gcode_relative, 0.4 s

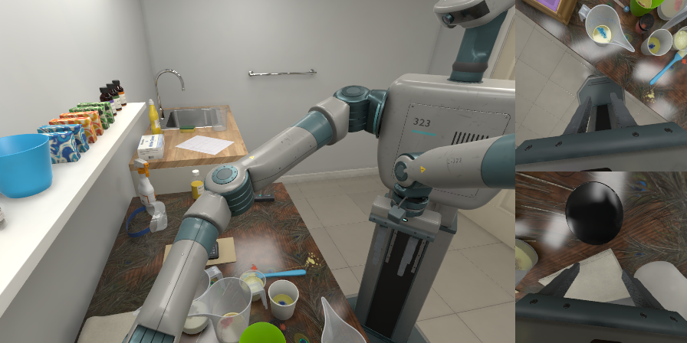R 784 -401 842, 6 -38 -92, 99 15 0, 101. L 292 -38 1005, 0 0 -100, 0 -100 0, 46. Camera 862 -38 1508, -73 -50 -46, -56 83 0

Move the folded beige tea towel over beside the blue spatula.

T1 G91 G1 X-0.6 Y-0.5 Z-16.8
